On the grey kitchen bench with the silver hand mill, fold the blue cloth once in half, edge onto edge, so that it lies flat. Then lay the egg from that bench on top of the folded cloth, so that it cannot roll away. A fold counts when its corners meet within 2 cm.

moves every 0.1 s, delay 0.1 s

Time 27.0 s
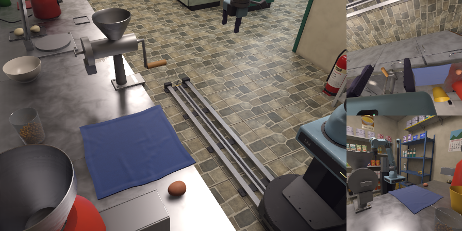C542 R556614496500600501541501409072e628555458

hold
B500496500
B500487500
B500474500
B500462500
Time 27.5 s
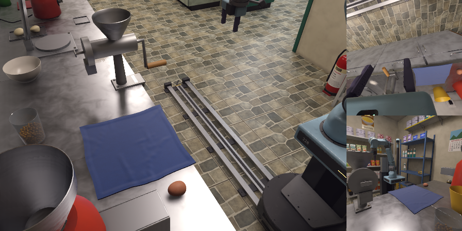C542 R554613499500600501541501409072e627555460

B501453499
B501445499
B500441500
B500439500
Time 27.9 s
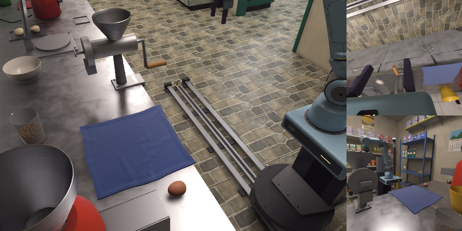C542 R545614519500600501541501409072e618555478

B501442499
B501446499
B500453500
B500463500
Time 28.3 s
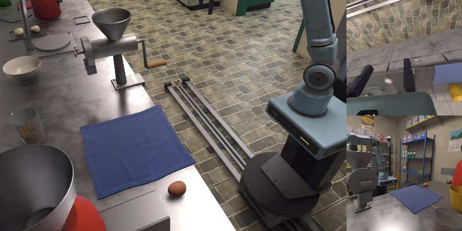C542 R534614542500600501541501409072e607555501

B500475500
B500488500
hold
hold
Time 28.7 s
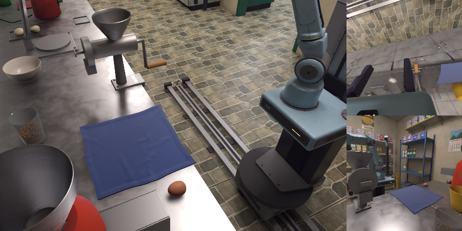C542 R530614551500600500541500409072e602555512

hold
hold
hold
R500500496501499501500
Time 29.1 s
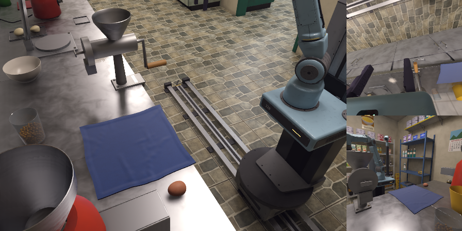C542 R531613550500600501541501409072e603555512

R498500478504493503500
R496500457508486505500
R495499446510484507500
R495499446510484508500
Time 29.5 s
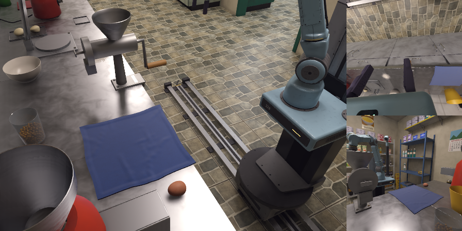C542 R529614538494599508553510416072e607552506

R496499446510483507500
R495500447510483507500
R495500448510484507500
R495499447510484507500
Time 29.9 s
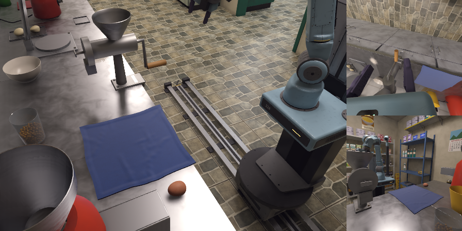C542 R527613514479596520570529435072e616548496

R495499447510483507500
R494499446510483507500
R495499445510483508500
R495499445510483508500
